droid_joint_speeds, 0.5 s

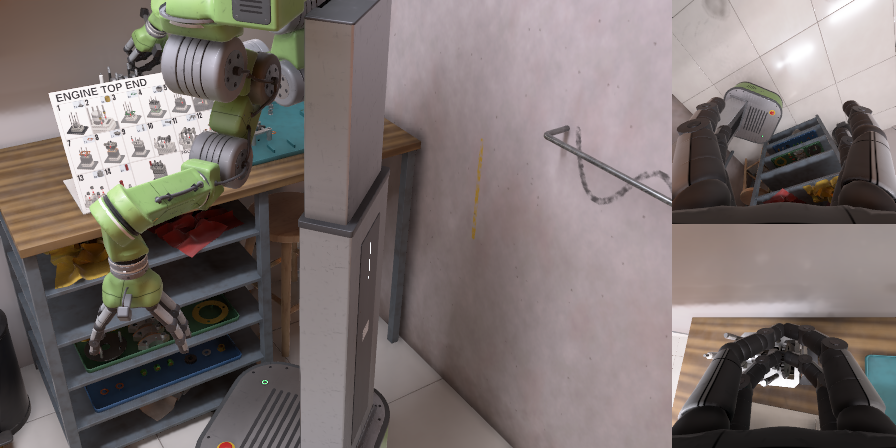R joints 25 -5 81 35 29 -85 127, 644 -442 1022, 60 -20 -78, -54 -81 -21, 0, tips 18 -4 145, 18 5 145, -18 6 145, -18 -8 146. L joints 87 -64 96 74 130 135 -116, 96 468 924, 0 0 -100, 93 37 0, 126, tips 18 74 147, 18 -74 147, -18 -74 147, -18 74 147. Torso joints 735. Base. Camera -506 1272 1782, 26 -80 -54, -95 -32 2

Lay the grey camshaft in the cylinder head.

[0.00, 0.00, 0.00, 0.00, 0.00, 0.00, 0.00, 0.92, 0.000, -0.066, 0.034, 0.000, 0.085, 0.053, 0.000, 0.087, 0.053, 0.000, -0.085, 0.055, 0.00, 0.00, 0.00, 0.00, 0.00, 0.00, 0.00, 0.00, 0.000, 0.000, 0.000, 0.000, 0.000, 0.000, 0.000, 0.000, 0.000, 0.000, 0.000, 0.000, 0.000, 0.000, 0.000, 0.000]
